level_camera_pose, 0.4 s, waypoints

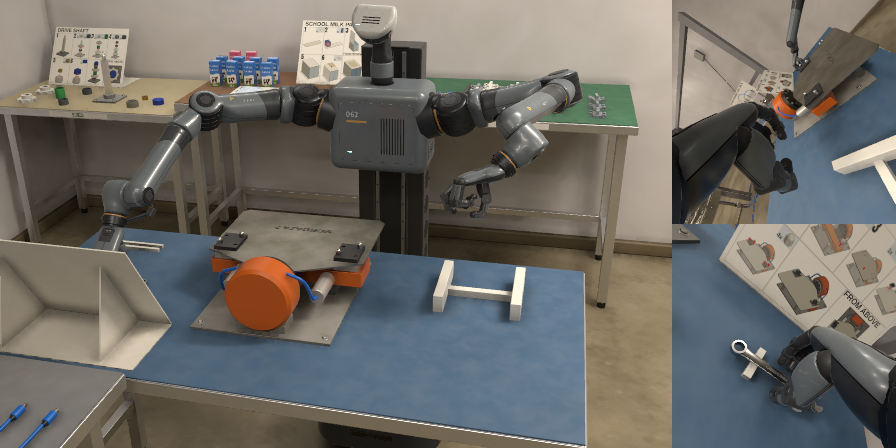R -600 972 1827, 0 100 3, -27 2 -96, 34, tips 17 21 124, 26 72 124, 6 72 125, -13 40 67. L 269 756 1681, -24 92 -30, 97 24 -2, 16, tips 17 -23 108, 26 -69 109, 6 -44 75, -13 -40 67. Base. Camera 990, -1 41 91, 100 3 0
R350743707500600503473502404034t500500500i500500500m500500500r500500500 L567689670476592470597524498016t500500500i500500500m500500500r500500500 B500500500

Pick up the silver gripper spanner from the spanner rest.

R350743707500600503473502404022t500507500i500496500m500494500r500500501
